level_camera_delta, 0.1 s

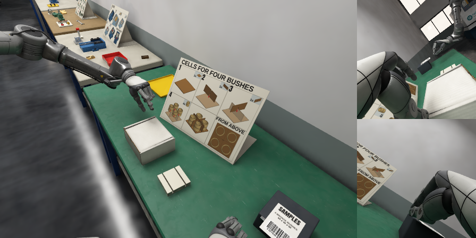R 140 533 227, 58 49 65, 33 -87 36, 0, tips 18 48 134, 19 59 136, 7 49 67, -11 47 60. L -131 491 675, 39 82 -42, -56 57 60, 44, tips 12 -9 134, 16 -92 135, 7 -47 81, -11 -43 71. Base. Camera 624, 0 63 78, 100 0 0

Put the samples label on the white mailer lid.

R545507468499509500500t501512495i502485494m500499500r500500500 L501500499t500500500i500501500m500500500r500500500 B500500500
